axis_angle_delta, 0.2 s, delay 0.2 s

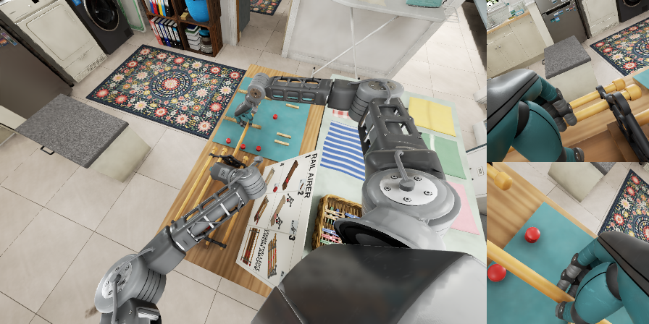R 520 -430 947, -30 -13 -95, 87 36 -32, 10, tips 14 34 124, 24 60 125, 6 59 125, -10 43 56. L 419 -172 969, 20 -15 -97, -92 -36 -14, 28, tips 15 -25 124, 23 -68 125, 6 -69 126, -10 -40 66. Base. Camera 201 -45 1588, 28 -31 -91, -74 -67 0

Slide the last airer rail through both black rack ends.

right position: 0.4 -0.7 0.0; rotation: 0.80 0.27 0.53 0.3; gripper: 0.0; thumb: 0.3 1.7 -0.5; index: -0.1 -0.6 -0.2; middle: -0.1 -0.9 -0.4; ring: 0.0 0.0 0.0
left position: 0.0 0.1 0.0; gripper: 2.9; thumb: 0.0 0.0 0.0; index: 0.0 -0.1 0.0; middle: 0.0 -0.1 0.0; ring: 0.0 0.0 0.0
base: 0.0 0.0 0.0
